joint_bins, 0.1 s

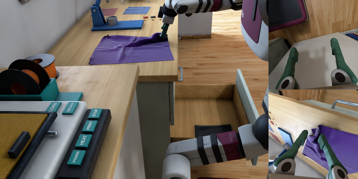R joints -12 59 124 28 -94 26, 341 -518 814, 25 -44 -86, 11 90 -43, 34. L joints -7 -10 79 -11 -73 0, 283 212 514, 0 0 -100, 0 100 0, 100. Torso joints 664. Camera 276 648 1239, 17 -83 -53, -99 -14 -9

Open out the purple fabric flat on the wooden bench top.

128 142 122 151 138 128 87 128 128 128 128 128 128 255 128
